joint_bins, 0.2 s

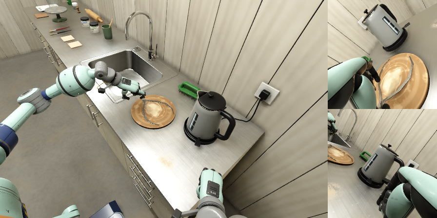R joints 95 61 -90 117 -118 40 -139, 585 -168 120, 30 23 -92, 80 46 38, 0, tips 21 44 81, 18 48 124, 6 44 74, -10 40 66. L joints 66 57 -46 93 76 -67 -13, 635 326 95, 21 6 -98, -77 62 -13, 33, tips 15 -14 111, 15 -81 112, 6 -44 74, -10 -40 66. Torso joints 351. Camera 326 -222 697, 47 49 -73, 77 -64 6

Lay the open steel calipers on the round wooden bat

128 128 128 128 128 128 128 0 128 128 128 128 128 128 128 128 128 128 128 128 113 157 140 169 127 146 143 125 129 133 134 128 123 135 128 128 128 128 128 128 128
